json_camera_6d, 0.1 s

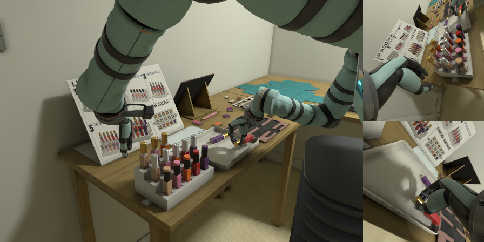R 200 75 959, 8 90 42, -67 -27 69, 12, tips 13 26 104, 17 51 106, 4 52 106. L -130 66 626, 1 93 37, 6 37 -93, 21, tips 13 -22 104, 18 -56 105, 4 -56 105. Base. Camera 466, 0 -93 -37
{"right": {"position": [0.200, 0.075, 0.959], "rotation": [-0.739, 0.339, -0.582, -0.669, -0.267, 0.694], "gripper": 0.012, "thumb": [0.013, 0.026, 0.104], "index": [0.017, 0.051, 0.106], "middle": [0.004, 0.052, 0.106]}, "left": {"position": [-0.130, 0.066, 0.626], "rotation": [0.998, -0.029, 0.057, 0.064, 0.367, -0.928], "gripper": 0.021, "thumb": [0.013, -0.022, 0.104], "index": [0.018, -0.056, 0.105], "middle": [0.004, -0.056, 0.105]}, "base": [0.000, 0.000, 0.000]}

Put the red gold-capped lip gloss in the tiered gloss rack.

{"right": {"position": [0.198, 0.060, 0.953], "rotation": [-0.743, 0.233, -0.628, -0.670, -0.263, 0.695], "gripper": 0.000, "thumb": [0.015, 0.045, 0.098], "index": [0.017, 0.038, 0.101], "middle": [0.004, 0.046, 0.103]}, "left": {"position": [-0.130, 0.066, 0.626], "rotation": [0.998, -0.029, 0.057, 0.063, 0.367, -0.928], "gripper": 0.022, "thumb": [0.013, -0.023, 0.105], "index": [0.018, -0.057, 0.105], "middle": [0.004, -0.056, 0.106]}, "base": [0.000, 0.000, 0.000]}
